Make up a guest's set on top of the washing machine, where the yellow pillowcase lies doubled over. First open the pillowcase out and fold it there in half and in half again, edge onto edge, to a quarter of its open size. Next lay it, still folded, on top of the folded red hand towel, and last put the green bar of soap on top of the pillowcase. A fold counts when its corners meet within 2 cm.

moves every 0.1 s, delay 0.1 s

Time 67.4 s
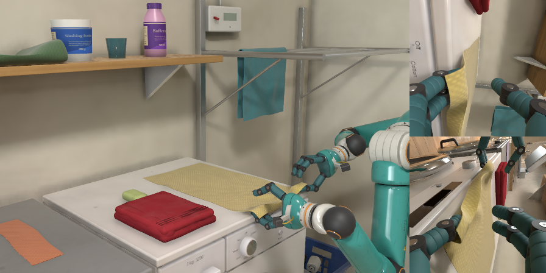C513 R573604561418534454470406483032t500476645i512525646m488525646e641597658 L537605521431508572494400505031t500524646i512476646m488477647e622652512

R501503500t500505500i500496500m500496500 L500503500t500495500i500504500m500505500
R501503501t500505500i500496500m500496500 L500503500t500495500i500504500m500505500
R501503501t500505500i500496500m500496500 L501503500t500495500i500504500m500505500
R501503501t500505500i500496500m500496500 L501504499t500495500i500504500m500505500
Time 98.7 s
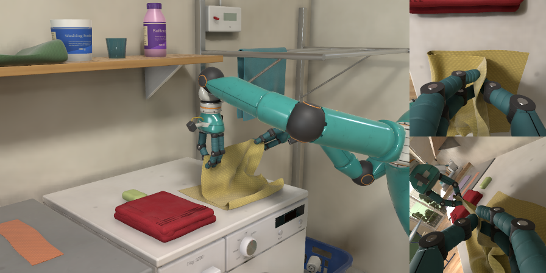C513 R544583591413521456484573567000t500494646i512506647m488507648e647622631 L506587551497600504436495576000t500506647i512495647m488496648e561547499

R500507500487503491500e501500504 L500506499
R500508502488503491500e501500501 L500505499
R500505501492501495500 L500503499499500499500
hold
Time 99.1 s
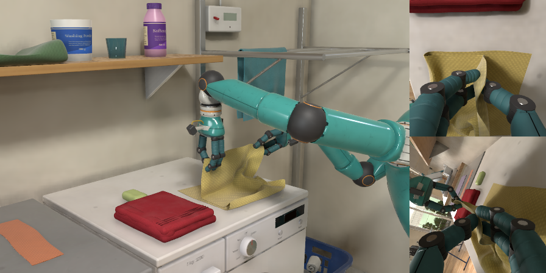C513 R544586591414524455496584554000t500494646i512506647m488506648e647623631 L506589550498600503436496576000t500506647i512495647m488496648e561547498

hold
hold
hold
hold
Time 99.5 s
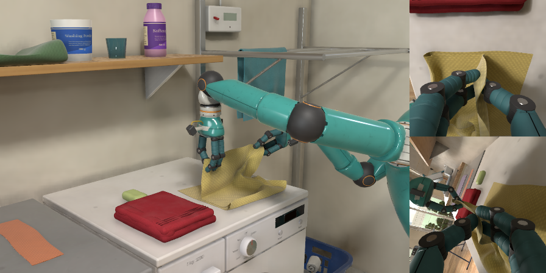C513 R544586591414524455495584554000t500494646i512506647m488506648e647623631 L506589550498600503436496576000t500506647i512495647m488496648e561547499

hold
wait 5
R499501501500501499500 L499502501
R496507505501501498500 L494507506
R492514508502501497500 L489513511
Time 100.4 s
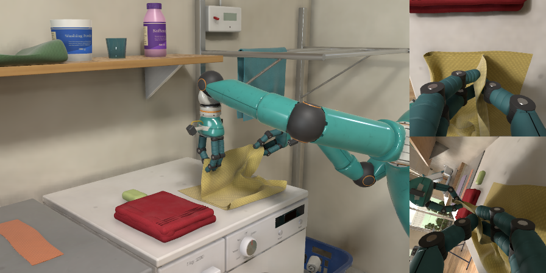C513 R544587591414525456497584554000t500494646i512506647m488506648e647622631 L505590551498600503436496576000t500506647i512495647m488496648e560547500

R489517511503501497500 L487516513
R489516511503501497500 L487516513499500500500e494500518
R490515510503501497500 L488515512e494498519
R490515510503501497500 L488514513e495499518
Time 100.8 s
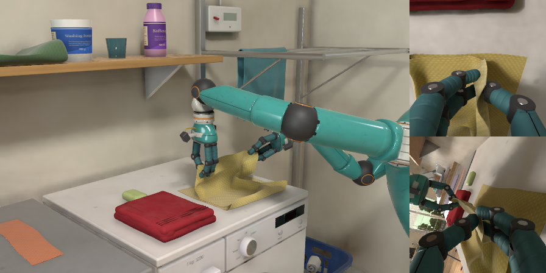C513 R539594595415531458501582558000t500494646i512506647m488506648e646621633 L500596556498600502436497577000t500506647i512495647m488496648e557548507

R489515510503501496500 L488514512500500500500e494500520
R489514509503502496500 L489513511499500499500e495501521
R490514509503502496500 L490512511e496499521
R491514509504502496500 L490512510e496500520
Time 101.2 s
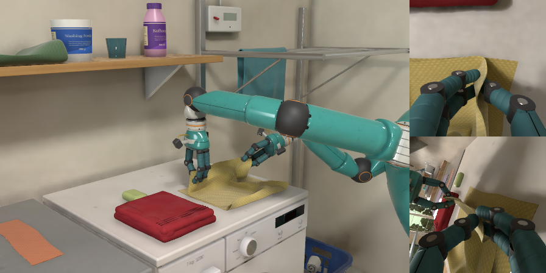C513 R534600600416537461507579561000t500494646i512506647m488506647e645619634 L495602561500600501436499576000t500506647i512495647m488496648e555548516

R491513509504502496500 L489511510e496501521
R491512508503502496500 L490511509e497502520
R494507505 L494506506500500500500e499500513
hold
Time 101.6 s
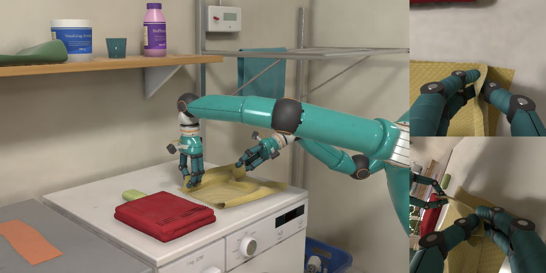C513 R530606603417544465513575565000t500494646i512506647m488506647e643616635 L491607565500600501436499576000t500506647i512495647m488496648e554548524

R500499500501500500500
hold
R500500500
hold
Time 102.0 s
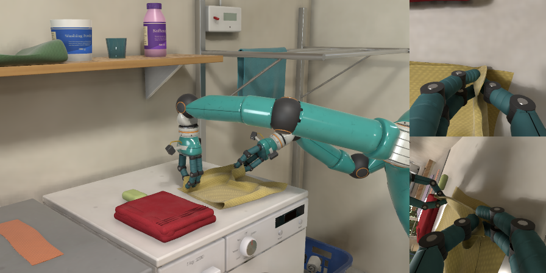C513 R530606603417544466513575565000t500494646i512506647m488506647e643616635 L490607565500600501436499576000t500506647i512495647m488496648e554548524

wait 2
R499501504499501499500 L499501502
R499502507498501499500 L498502504500501500500
R498502509497501499500 L498503505500502500500
R498502509497502499500 L499503505
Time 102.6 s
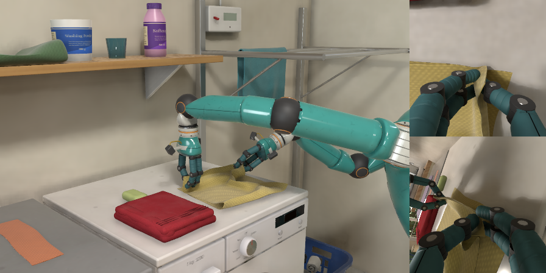C513 R530606605417544466514576564000t500494646i512506647m488506647e643616636 L490608566500600501436499577000t500506647i512495647m488496648e554549526

R498502509497502499500 L499503505500501500500
R499502509 L498503504500502500500
R499501506499501500500
hold
